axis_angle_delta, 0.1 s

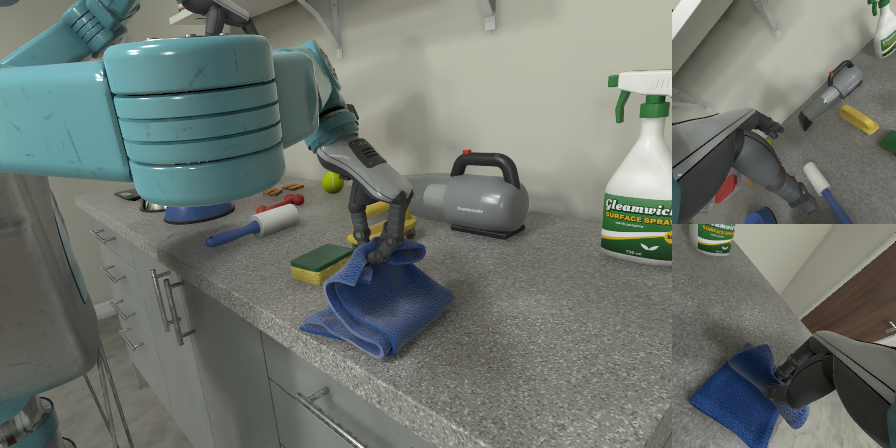R 418 -407 98, -2 14 -99, 16 -98 -15, 3, tips 15 29 125, 21 48 125, 4 48 125. L 472 -23 344, 0 0 -100, -100 0 0, 96, tips 15 12 123, 21 -106 124, 4 -106 125. Camera 68 -784 291, 58 76 -29, 77 -63 -11

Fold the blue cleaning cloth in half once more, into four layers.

right position: 0.0 0.1 -0.4; gripper: 0.0; thumb: 0.1 1.6 -0.4; index: -0.2 -0.7 -0.3; middle: 0.0 -0.3 -0.2
left position: 0.0 0.0 0.0
